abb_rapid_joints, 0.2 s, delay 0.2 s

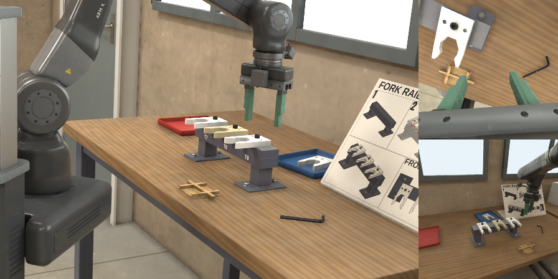R joints 50 33 83 0 64 -34, 331 -420 186, 0 0 -100, -28 -96 0, 65. Torso joints 492. Base. Camera -1190 -716 529, 93 26 -25, 28 -96 6
MoveAbsJ [49.6,32.7,82.9,-0.1,64.1,-33.5], vmax, fine, tool0;
g_MoveTo 65.0;
Set_torso [491.9];
Set_base [0.0,0.0,0.0];

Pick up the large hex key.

MoveAbsJ [52.7,33.8,82.3,0.1,63.9,-53.3], vmax, fine, tool0;
g_MoveTo 62.0;
